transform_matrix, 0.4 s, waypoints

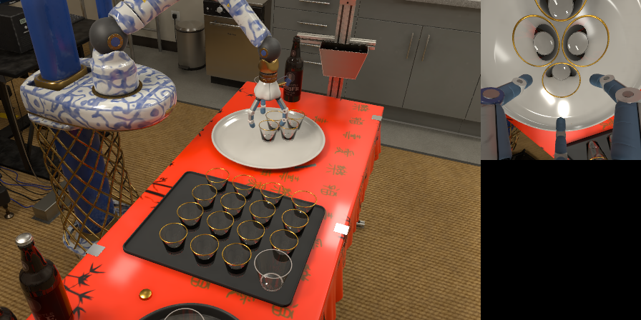R 499 216 96, 0 0 -100, 50 -87 0, 100, tips 0 -58 147, 51 29 147, -50 29 147. Base. Camera 913 -1038 865, -31 75 -58, 92 38 1
matrix: 0.867 0.499 -0.001 0.499 0.499 -0.867 -0.001 0.216 -0.002 0.000 -1.000 0.096; gripper: 0.100; thumb: 0.000 -0.058 0.147; index: 0.051 0.029 0.147; middle: -0.050 0.029 0.147
base: 0.000 0.000 0.000

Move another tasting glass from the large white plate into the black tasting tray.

matrix: 0.866 0.500 0.001 0.499 0.500 -0.866 0.002 0.216 0.002 -0.002 -1.000 0.094; thumb: 0.000 -0.058 0.146; index: 0.051 0.030 0.147
